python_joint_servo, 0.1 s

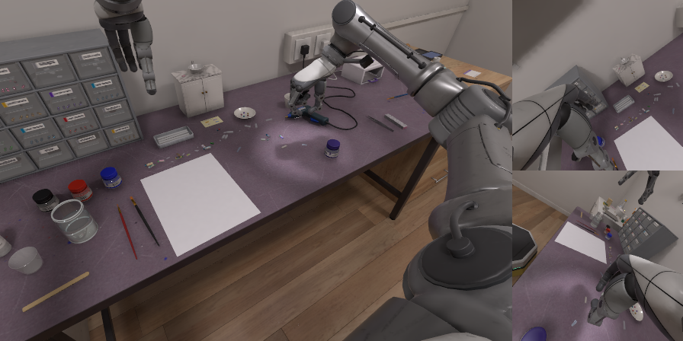R joints 43 74 -19 79 110 -91 -59, 612 -516 878, 0 0 -100, 30 95 0, 7, tips 17 34 123, 18 67 124, 7 47 80, -11 44 72. L joints 112 24 -73 65 -103 85 -114, 661 -134 1059, 0 0 -100, -100 0 0, 104, tips 9 10 133, 25 -112 135, 6 -113 135, -11 -113 131. Torso joints 565. Camera 126 -48 1270, 62 -39 -68, -53 -85 0
right.servo_j([0.748, 1.286, -0.338, 1.375, 1.924, -1.593, -1.029])
right.gripper.move(0.007)
right.move_thumb(0.017, 0.034, 0.123)
right.move_index(0.018, 0.067, 0.124)
right.move_middle(0.007, 0.047, 0.080)
right.move_ring(-0.011, 0.044, 0.072)
left.servo_j([1.958, 0.413, -1.279, 1.133, -1.801, 1.481, -1.998])
left.gripper.move(0.104)
left.move_thumb(0.009, 0.010, 0.133)
left.move_index(0.025, -0.112, 0.135)
left.move_middle(0.006, -0.113, 0.135)
left.move_ring(-0.011, -0.113, 0.131)
torso.move(0.565)

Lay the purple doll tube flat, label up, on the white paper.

right.servo_j([0.854, 1.184, -0.407, 1.212, 1.873, -1.668, -1.187])
right.move_thumb(0.017, 0.035, 0.122)
right.move_index(0.018, 0.068, 0.124)
right.move_middle(0.007, 0.047, 0.081)
right.move_ring(-0.011, 0.044, 0.071)
left.servo_j([1.957, 0.413, -1.279, 1.133, -1.801, 1.480, -1.997])
torso.move(0.566)
